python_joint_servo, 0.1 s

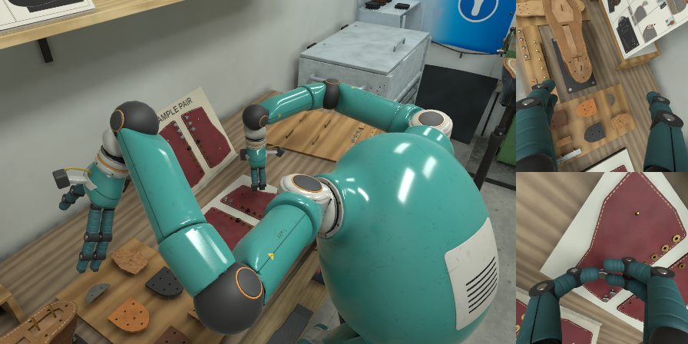R joints 117 23 -72 94 -88 93 125, 403 101 886, -1 -1 -100, -88 48 0, 6, tips 0 -12 129, 12 10 130, -12 12 131. L joints 117 146 -62 119 -94 104 -6, 244 625 1129, 19 54 -82, 98 -7 19, 126, tips 0 75 145, 12 -74 147, -12 -74 147. Torso joints 391. Base. Camera -338 676 1611, 64 -50 -58, -62 -79 0
right.servo_j([2.034, 0.409, -1.251, 1.645, -1.530, 1.627, 2.175])
right.gripper.move(0.006)
right.move_thumb(0.000, -0.012, 0.129)
right.move_index(0.012, 0.010, 0.130)
right.move_middle(-0.012, 0.012, 0.131)
left.servo_j([2.044, 2.555, -1.079, 2.075, -1.638, 1.824, -0.097])
left.gripper.move(0.126)
left.move_thumb(0.000, 0.075, 0.145)
left.move_index(0.012, -0.074, 0.147)
left.move_middle(-0.012, -0.074, 0.147)
torso.move(0.391)
base.move(0.000, 0.000, 0.000)

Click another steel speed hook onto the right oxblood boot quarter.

right.servo_j([2.073, 0.277, -1.259, 1.493, -1.542, 1.614, 2.312])
right.gripper.move(0.003)
right.move_thumb(0.000, -0.011, 0.128)
right.move_index(0.012, 0.011, 0.130)
right.move_middle(-0.012, 0.010, 0.129)
left.servo_j([2.045, 2.556, -1.078, 2.076, -1.637, 1.824, -0.097])
